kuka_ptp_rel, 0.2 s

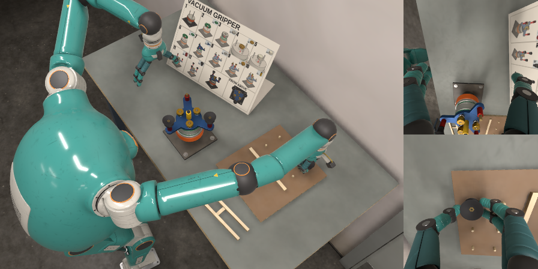R joints 109 47 -86 31 -78 85 1, 694 -324 42, 5 0 -100, -99 -11 -5, 32, tips 0 -25 146, 12 24 147, -12 24 147. L joints 126 85 -81 125 -65 91 72, 384 218 164, -1 0 -100, 100 9 -1, 126, tips 0 84 140, 12 -83 141, -12 -83 141. Torso joints 417. Base. Camera 63 -672 1284, 25 44 -86, 87 -50 0

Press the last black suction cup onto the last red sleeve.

R: GRIP(17.5)
